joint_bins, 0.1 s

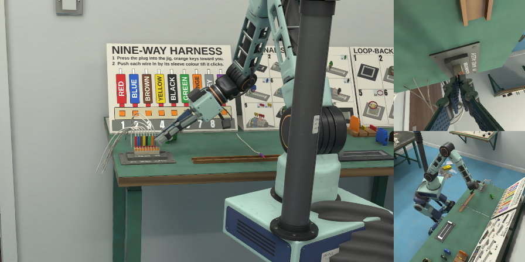R joints 14 29 -4 116 69 59 -139, 519 74 57, 28 73 -63, -94 35 -1, 5. Torso joints 228. Base. Camera -752 818 520, 79 -54 -28, -55 -83 5

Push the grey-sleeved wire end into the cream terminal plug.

128 128 128 128 128 128 128 35 128 128 128 128
